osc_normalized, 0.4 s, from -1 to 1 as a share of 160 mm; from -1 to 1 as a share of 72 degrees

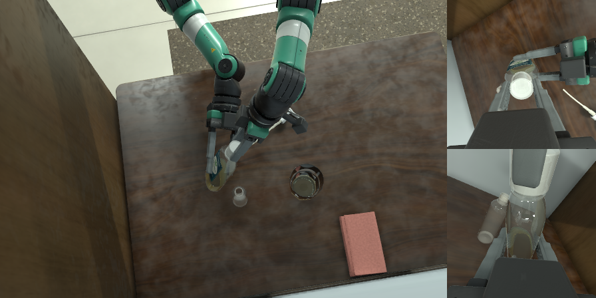R 527 -118 91, 94 -26 -24, -15 -90 40, 40. L 510 -73 187, 16 -42 -89, -93 24 -28, 34. Camera 829 -91 1245, -29 -1 -96, 16 99 -6

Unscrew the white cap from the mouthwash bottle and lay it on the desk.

[0.001, 0.001, 0.000, 0.011, -0.029, -0.050, 0.25, -0.001, 0.012, 0.019, -0.087, 0.263, 0.548, 1.00]
